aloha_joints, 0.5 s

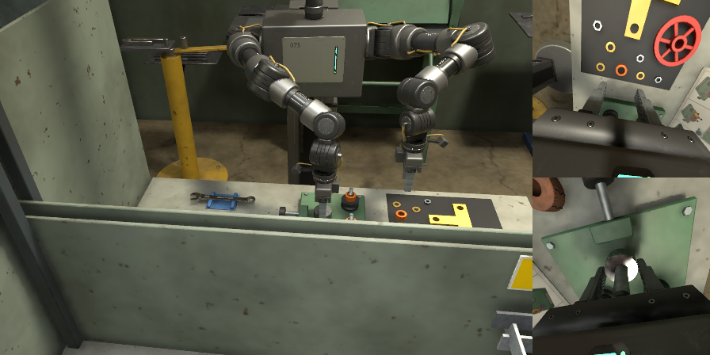R joints 97 -15 -123 52 -65 26 75, 594 32 72, 0 0 -100, -100 6 0, 55. L joints 112 32 -121 97 -69 16 59, 550 282 150, 0 0 -100, 100 -7 0, 50. Torso joints 730. Camera 1691 -22 1019, -80 -8 -60, -7 100 -4
[1.953, 0.565, -2.114, 1.699, -1.204, 0.276, 1.027, 0.46, 1.695, -0.267, -2.142, 0.914, -1.141, 0.456, 1.309, 0.50, 0.730]

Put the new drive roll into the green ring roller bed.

[1.953, 0.565, -2.114, 1.699, -1.204, 0.277, 1.026, 0.46, 1.691, -0.269, -2.146, 0.905, -1.140, 0.459, 1.304, 0.66, 0.730]
